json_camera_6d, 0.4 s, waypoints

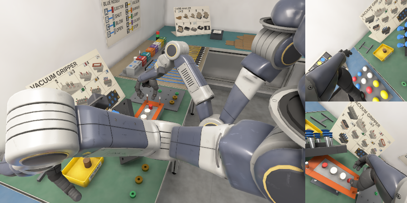R -23 -24 816, 1 82 58, -94 -18 28, 35, tips 15 22 124, 24 72 125, 7 72 125, -10 40 66, -21 39 60. L -206 155 383, 0 82 58, 85 31 -43, 96, tips 15 37 106, 21 -130 107, 4 -131 108, -13 -131 105, -31 -125 83. Base. Camera 1411, 0 -82 -57
{"right": {"position": [-0.023, -0.024, 0.816], "rotation": [-0.335, 0.548, -0.766, -0.942, -0.183, 0.281], "gripper": 0.035, "thumb": [0.015, 0.022, 0.124], "index": [0.024, 0.072, 0.125], "middle": [0.007, 0.072, 0.125], "ring": [-0.010, 0.040, 0.066], "little": [-0.021, 0.039, 0.060]}, "left": {"position": [-0.206, 0.155, 0.383], "rotation": [0.524, -0.490, 0.697, 0.852, 0.305, -0.426], "gripper": 0.096, "thumb": [0.015, 0.037, 0.106], "index": [0.021, -0.130, 0.107], "middle": [0.004, -0.131, 0.108], "ring": [-0.013, -0.131, 0.105], "little": [-0.031, -0.125, 0.083]}, "base": [0.000, 0.000, 0.000]}

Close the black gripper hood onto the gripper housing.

{"right": {"position": [-0.076, -0.057, 0.814], "rotation": [-0.214, 0.686, -0.695, -0.915, 0.110, 0.389], "gripper": 0.034, "thumb": [0.015, 0.022, 0.124], "index": [0.024, 0.072, 0.125], "middle": [0.007, 0.072, 0.125], "ring": [-0.010, 0.040, 0.066], "little": [-0.021, 0.039, 0.060]}, "left": {"position": [-0.206, 0.155, 0.383], "rotation": [0.524, -0.490, 0.697, 0.852, 0.305, -0.426], "gripper": 0.096, "thumb": [0.015, 0.036, 0.107], "index": [0.021, -0.129, 0.107], "middle": [0.004, -0.130, 0.109], "ring": [-0.013, -0.131, 0.105], "little": [-0.031, -0.125, 0.084]}, "base": [0.000, 0.000, 0.000]}
